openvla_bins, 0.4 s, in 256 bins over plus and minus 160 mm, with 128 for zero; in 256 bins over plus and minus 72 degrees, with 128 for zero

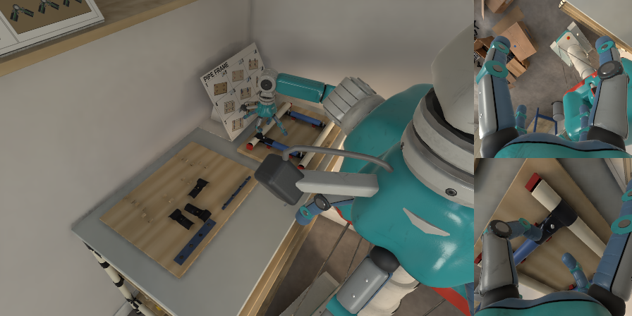R 112 -124 1152, 0 72 70, 57 -57 59, 41, tips 0 -27 111, 96 0 108, 0 27 111, -96 0 108. L 110 94 226, 0 72 70, -63 -54 56, 126, tips 0 73 123, 73 0 123, 0 -73 123, -73 0 123. Base. Camera 1616, 0 -72 -70

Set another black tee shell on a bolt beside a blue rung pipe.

101 149 100 128 128 128 82 128 128 128 128 128 128 128 128 128 128 128 128 128 128 128 128 128 128 255 128 128 128 128 128 128 128 128 128 128 128 128 128 128 128
